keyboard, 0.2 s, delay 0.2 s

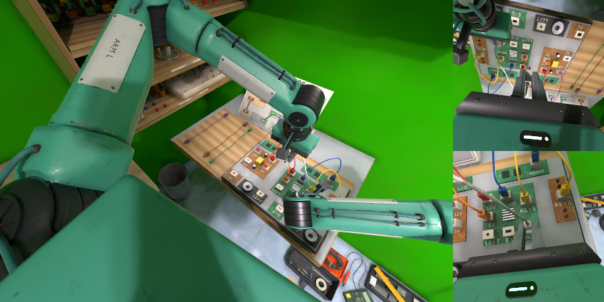R 282 620 284, 46 74 49, 73 0 -68, 13. L 191 441 349, 12 98 13, -73 0 68, 13. Base. Head 32 50. Camera 708, 0 77 64, 100 0 0

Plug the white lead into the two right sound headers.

R> f5 x12 L> x13
